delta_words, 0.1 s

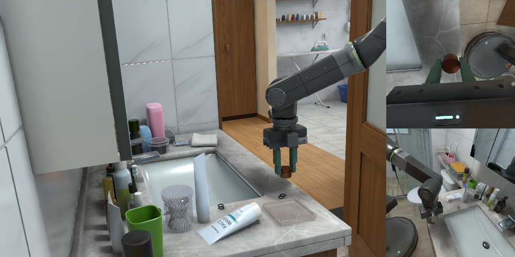R 232 390 953, 0 100 0, 97 0 24, 35. Camera 440, -2 26 97, 100 8 0

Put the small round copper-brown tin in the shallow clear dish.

R left 4 up 3 near 22 close 10
